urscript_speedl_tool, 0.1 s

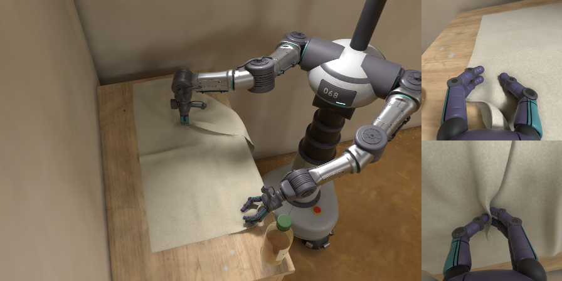R -78 887 778, 0 100 -2, -3 -2 -100, 0, tips 0 -8 95, 8 2 98, -8 0 96. L 101 899 456, -85 42 -31, -23 22 95, 20, tips 0 16 96, 8 -15 97, -8 -15 97. Camera 1790, 0 78 62, 100 0 0

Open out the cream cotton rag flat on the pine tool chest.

speedl(in_tool([0.019, -0.039, -0.055, 0.00, 0.00, 0.00]), a=5) # right
rq_move(255) # right
set_thumb([0.000, 0.000, 0.000]) # right
set_index([0.000, 0.000, 0.000]) # right
set_middle([0.000, 0.000, 0.000]) # right
speedl(in_tool([0.000, 0.000, 0.000, 0.00, 0.00, 0.00]), a=5) # left
rq_move(186) # left
set_thumb([0.000, 0.000, 0.000]) # left
set_index([0.000, 0.000, 0.000]) # left
set_middle([0.000, 0.000, 0.000]) # left
